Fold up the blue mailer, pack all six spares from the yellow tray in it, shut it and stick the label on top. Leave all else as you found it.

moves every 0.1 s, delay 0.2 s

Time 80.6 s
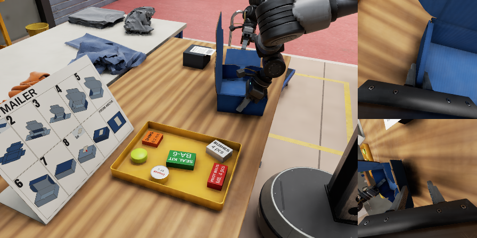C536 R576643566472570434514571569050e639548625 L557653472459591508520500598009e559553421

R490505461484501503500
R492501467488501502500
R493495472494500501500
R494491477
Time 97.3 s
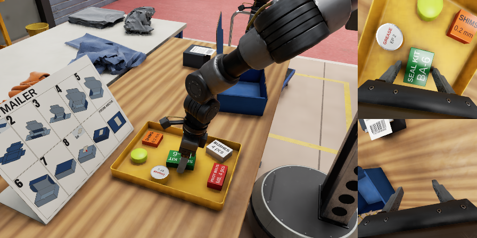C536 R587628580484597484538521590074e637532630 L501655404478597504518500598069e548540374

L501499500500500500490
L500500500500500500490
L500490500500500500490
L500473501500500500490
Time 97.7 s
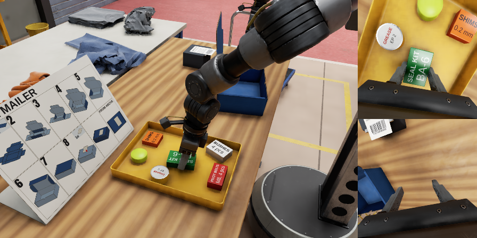C536 R587628580484597484538521590074e637532630 L502654404478597504518500598053e548540374

L500458501e506474485
L501454500e506473486
L502463499
L501481499
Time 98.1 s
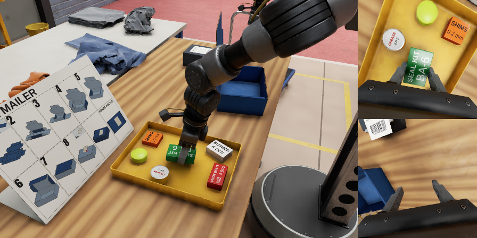C536 R586628580484597484538521590074e637532630 L501646405477597504518500598053e550535370

L500495500
L499500500
hold
L502499502
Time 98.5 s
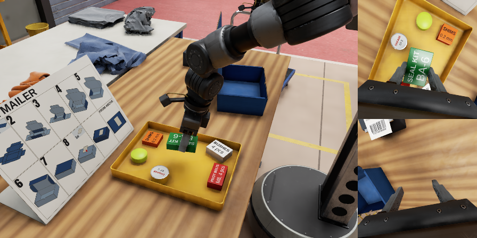C536 R587628580484597484538521590074e637532630 L502636404478597504518500598053e551530367

L515499509
L530499518
L546498528500501500500
L557497534
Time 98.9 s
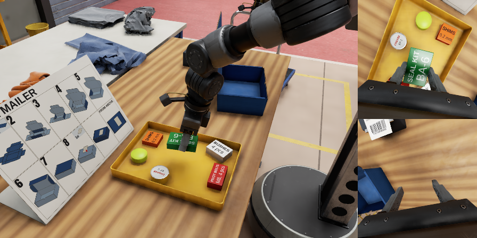C536 R586628580484597484538521590074e637532630 L504636406478597504518500598053e551529367

L562497537e496503504
L563497538e489504514
L558496542e480506529
L552494548e470507546
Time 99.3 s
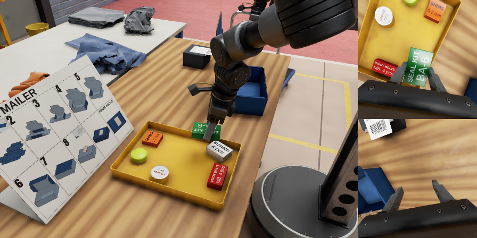C536 R587628580484597484538521590074e637532630 L524635418477597504519500598053e552530366

L544494555e461505568
L537494561
L528494566
L522494569
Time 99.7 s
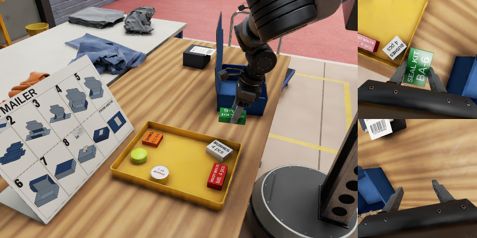C536 R587628580484597484538521590074e637532630 L545633436478597504519500598053e542533383

L517491570500501500500e488495599
L514491570e498492592
L510501565e504499575
L505514555
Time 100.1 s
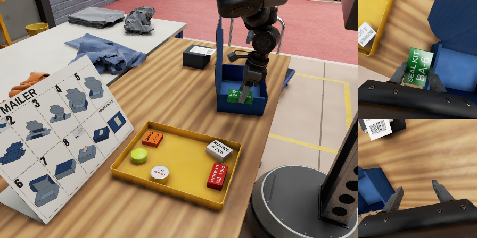C536 R586628580484597484538521590074e637533630 L555630466478597504520500598053e532532431

L498531535
L491543517
L488546503
L490540499
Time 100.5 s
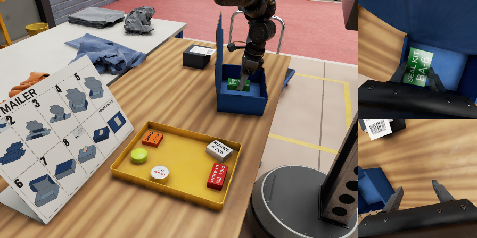C536 R587628581484597484538521590074e637532630 L557635485478597504520501598053e534537445

L495532498
L498523498e504515497
L500512499
hold
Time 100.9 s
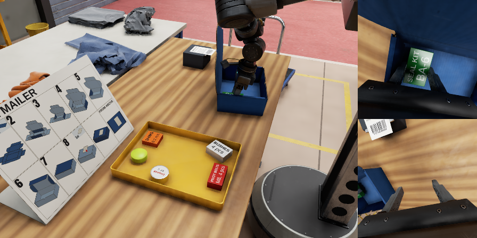C536 R586628580484597484538521590074e637532630 L554651486478597504520500598053e536549443

hold
hold
hold
L500500500500500500514
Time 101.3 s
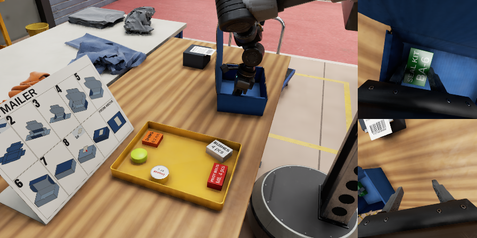C536 R587628580484597484538521590074e637533630 L554654486478597505520500598053e537551443

hold
hold
hold
L501497499
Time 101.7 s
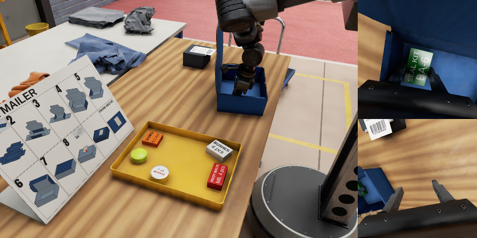C536 R587628580484597484538521590074e637533630 L554654486478597505520500598062e537551443

L503483499
L506466498
L511447497
L512439491e492454506
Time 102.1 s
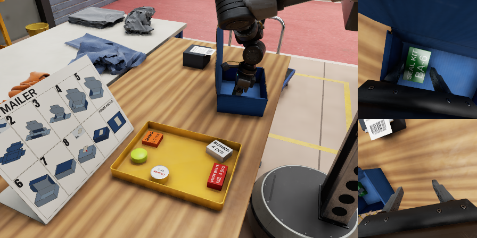C536 R586628580484597484538521590074e637533630 L555648485478597505520500598067e536547443

L502449473e490458483
L490467452499501500500e490471452
L481486437499502499500e494486424
L477496431500503499500e501492408
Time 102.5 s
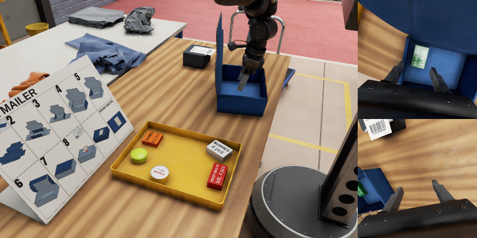C536 R587628581484597484538521590074e637533630 L557630479477597505520500598067e533534442

L476501431500503500500
L475501432
L472501436500502500500
L465502440500502500500
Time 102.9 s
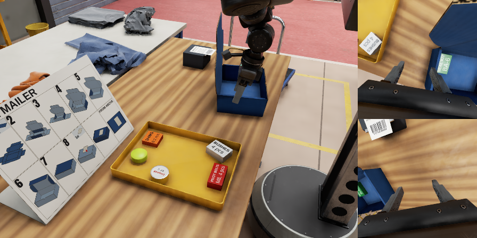C536 R586628580484597484538521590074e637533630 L546628449478597506524500597067e535530399

L454505451500503500500e532495439
L444509462500503500500e521495465
L436511480500503500500
L431512493500503501500
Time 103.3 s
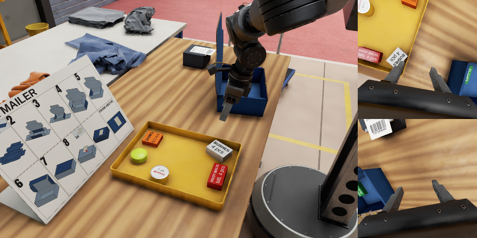C536 R587628580484597484538521590074e637533630 L532629431479598506527500596067e545529376

L429512502500503501500
L429513505
L428513506500502500500
L430514506500503501500e478512549
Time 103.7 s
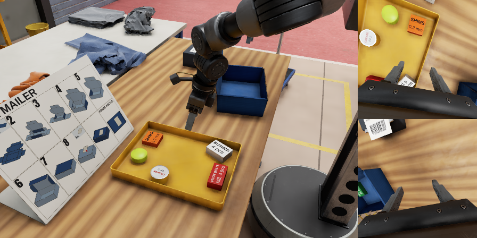C536 R587628580484597484538521590074e637532630 L505634427479598507531500595067e545530377

L441512506
L455510506499502501500
L475506505
hold
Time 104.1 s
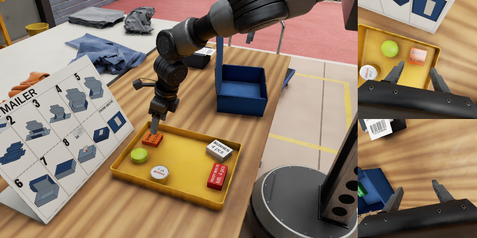C536 R586628580484597484538521590074e637533630 L480639429479597508533499594067e537534394

hold
L501500500
hold
L499505501500500500511
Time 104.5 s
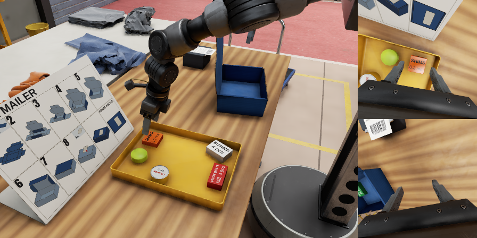C536 R587628580484597484538521590074e637532630 L475640430479597507534500594067e535537401

L499514501
L500521500
L500525500
L500525500
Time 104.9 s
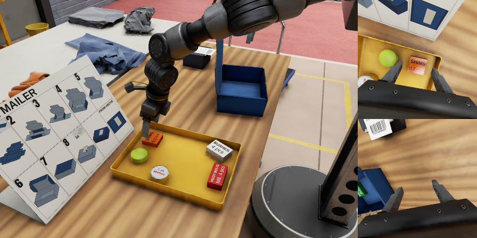C536 R587628580484597484538521590074e637533630 L475644430479597507534500594077e535539402

L500523500
L500517501
L500509500
hold
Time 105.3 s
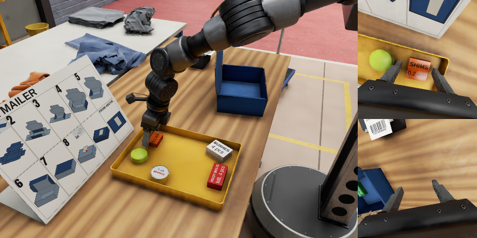C536 R586628580484597484538521590074e637533630 L475654430479598507534500594078e536547407

hold
hold
L500499500500499500460
L500499500500499500460
L500500500500500500460
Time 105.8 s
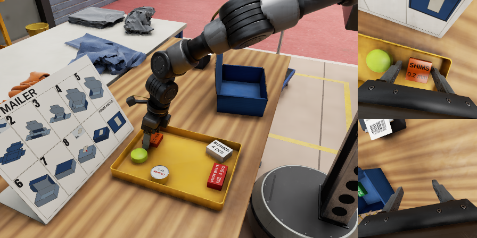C536 R587628580484597484538521590074e637533630 L475655430479597507534500594078e536548408

L500500500
L500500500500500500460
L500500500500500500490
L500490501500500500490
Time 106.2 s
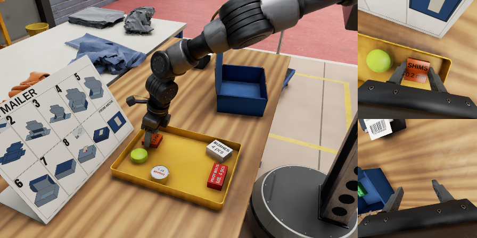C536 R587628580484597484538521590074e637533630 L475654430479597507534500594054e536548408

L501473501500500500490
L500459500
L501453499
L501462499
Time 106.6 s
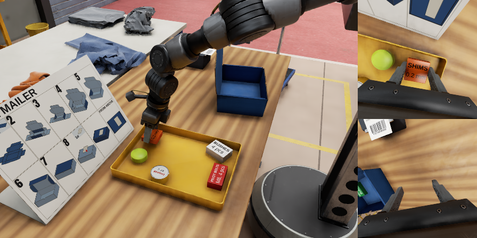C536 R586628580484597484538521590074e637533630 L475648430479597507533500594054e536545405

L501479500
hold
hold
hold
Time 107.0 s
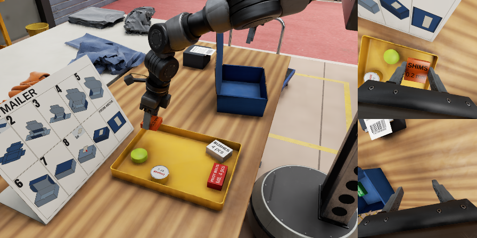C536 R587628580484597484538521590074e637533630 L475636430479597507534500594054e535534399

L517496503
L535491507500499500500
L553487511501498500500e511484466
L564486513501498500500e511485469
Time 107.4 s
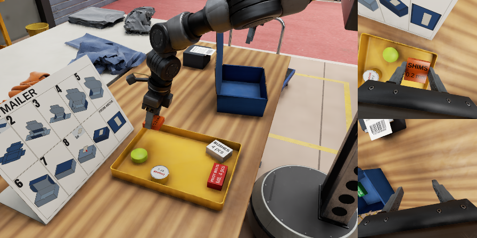C536 R586628580484597484538521590074e637533630 L479635431479597507533501594054e536534398

L571486514500498500500
L572486514500498499500
L570485516500498499500
L570485518500498499500
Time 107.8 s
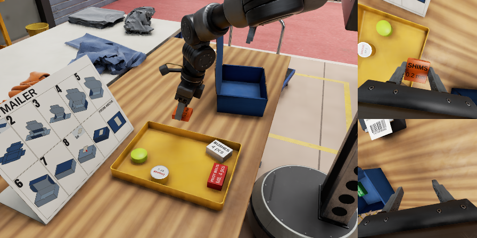C536 R587628580484597484538521590074e637533630 L504630436477597507530500595054e540528385

L568487524500498499500e493497517
L566490531500498499500e483497535
L560492541500498499500e478499560
L555494548499498499500e475501581
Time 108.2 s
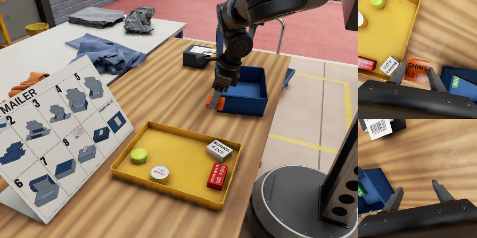C536 R587627580484597484538521590074e637533630 L531624443478597507528500596054e541527384

L550497557499498499500e480502602
L547500561500498500500e490495616
L543500563500497500500e501490617
L541499562e513489609
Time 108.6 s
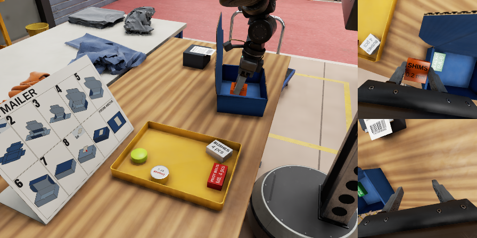C536 R586628580484597484538521590074e637533630 L554623466478597506525500597054e531526425

L540500561500497499500e525486601
L540504559e531492589
L532519547500498500500e530514564
L522535533e521534537
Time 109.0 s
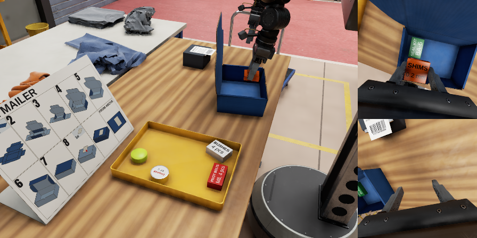C536 R587628580484597484538521590074e637533630 L568623487478597505521500598054e536523457

L511548517e512548513
L503552504e505553495
L499548498e502547488
L498542496e502537488
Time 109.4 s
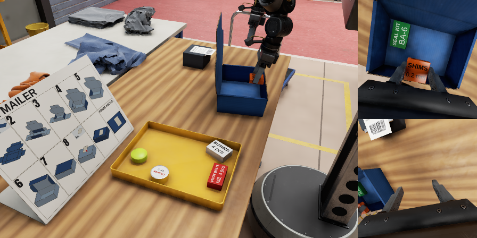C536 R587628580484597484538521590074e637532630 L576640500478597504520500598054e546538475

L499533498e503528491
L499524499e502524489
L499514499e501516491
hold
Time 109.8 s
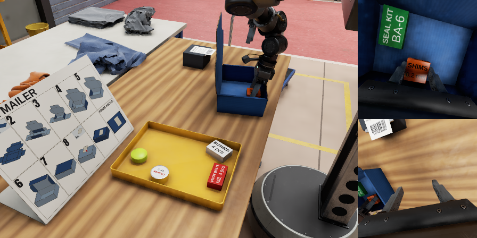C536 R587628580484597484538521590074e637532630 L576653499478597504520500598054e547548472

hold
hold
hold
L500501499500500500514
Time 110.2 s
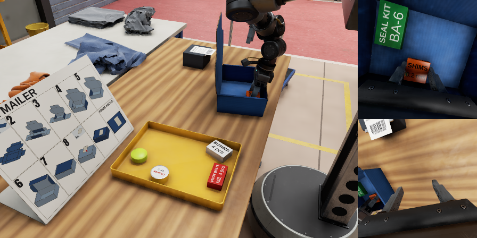C536 R587628580484597484538521590074e637532630 L576655499478597505520500598054e547552470

hold
hold
hold
L500491500
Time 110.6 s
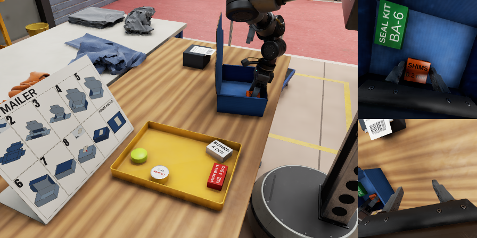C536 R587628580484597484538521590074e637532630 L576655499478597504520500598068e547552469

L500474500
L499456500
L498443499e490451507
L491444487500498500500e489440502
